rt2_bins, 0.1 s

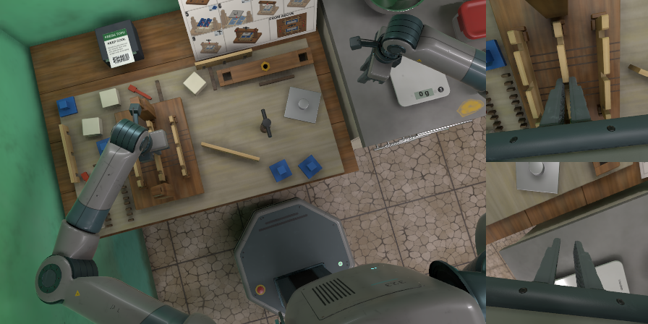R 594 -291 165, 0 -1 -100, 84 -54 0, 24. L 572 365 91, 0 1 -100, -6 -100 -1, 9. Base. Camera 358 155 1199, 9 -3 -100, -30 -95 0

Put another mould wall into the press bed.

0 128 128 128 128 128 128 207 128 128 126 128 128 128 255 128 128 128
